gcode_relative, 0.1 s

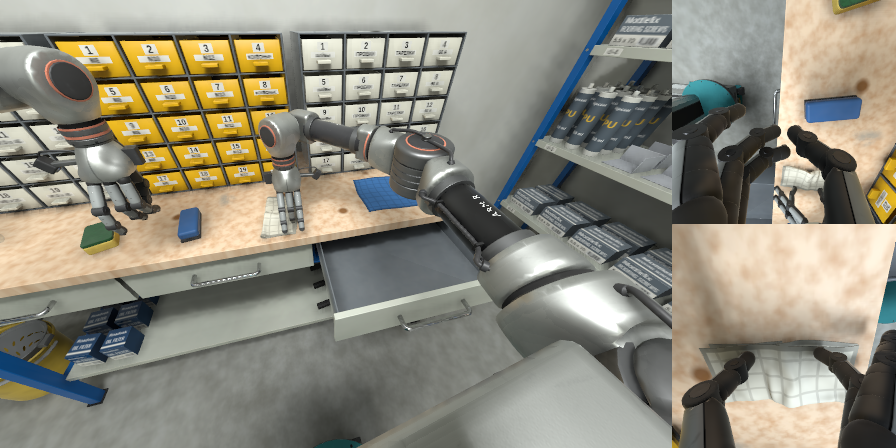R 688 -90 880, 0 0 -100, -99 15 0, 68, tips 0 -43 145, 23 102 129, 0 42 147, -23 103 129. L 621 224 1012, 0 1 -100, 99 -12 0, 7, tips 0 13 145, 23 -51 147, 0 -11 147, -23 2 139. Base. Camera 129 -29 1303, 70 -26 -66, -35 -94 0

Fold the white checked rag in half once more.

T1 G91 G1 X0.7 Y3.5 Z7.7 A0.0 B0.0 C0.0 S73.5
T1 M100 (thumb) 0.0 1.2 -0.5
T1 M100 (middle) 0.0 -1.5 0.0
T2 G91 G1 X0.0 Y0.0 Z0.0 A0.0 B0.0 C0.0 S6.6
